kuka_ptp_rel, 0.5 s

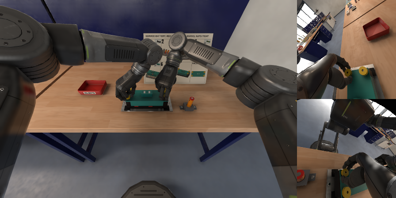R joints 108 20 -89 62 131 -105 -99, 509 -85 86, 0 0 -100, -86 51 0, 20, tips 15 28 124, 24 63 125, 5 64 125, -10 42 56, -22 42 51. L joints 128 4 -121 73 118 -112 167, 508 100 85, 0 1 -100, 37 -93 -1, 20, tips 17 -29 124, 25 -65 126, 5 -63 125, -10 -43 56, -22 -42 51. Torso joints 180. Base. Head 0 36. Camera 167 0 412, 70 0 -71, 0 -100 0

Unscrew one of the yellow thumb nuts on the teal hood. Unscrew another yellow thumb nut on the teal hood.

R: PTP_REL {A1 4.98, A2 18.18, A3 -5.81, A4 26.73, A5 -5.93, A6 38.01, A7 52.92}
R: GRIP(33.9)
R: SET_thumb({thumb_x 0.2, thumb_y -6.9, thumb_z 0.3})
R: SET_index({index_x -0.8, index_y 7.3, index_z 0.1})
R: SET_middle({middle_x 1.0, middle_y 7.1, middle_z 0.1})
R: SET_ring({ring_x 0.2, ring_y -0.6, ring_z 3.5})
R: SET_little({little_x 0.2, little_y -1.4, little_z 4.5})
L: PTP_REL {A1 6.08, A2 10.60, A3 3.17, A4 27.42, A5 -25.57, A6 17.67, A7 -35.88}
L: GRIP(35.3)
L: SET_thumb({thumb_x -1.0, thumb_y 7.4, thumb_z 0.2})
L: SET_index({index_x -0.7, index_y -8.7, index_z -0.6})
L: SET_middle({middle_x 0.9, middle_y -10.1, middle_z 0.5})
L: SET_ring({ring_x 0.1, ring_y 2.4, ring_z 7.6})
L: SET_little({little_x 0.6, little_y 2.2, little_z 6.1})
